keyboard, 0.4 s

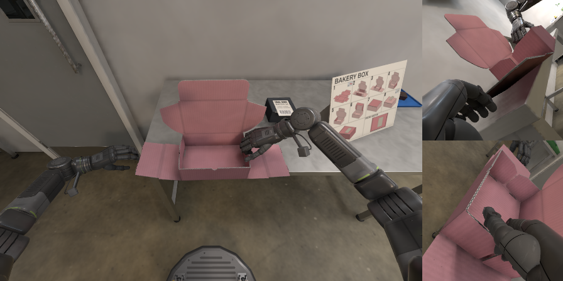R 176 539 390, -1 99 11, -100 -2 4, 0, tips 64 95 80, 22 71 100, 5 73 105, -13 68 101, -31 61 87. L -331 599 387, 61 72 33, -69 69 -22, 60, tips 15 -9 124, 21 -84 125, 4 -84 125, -13 -85 122, -28 -87 109. Base. Head 0 48. Camera 1397, 0 76 65, 100 0 0

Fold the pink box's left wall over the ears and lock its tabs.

L> d27 r4 w1
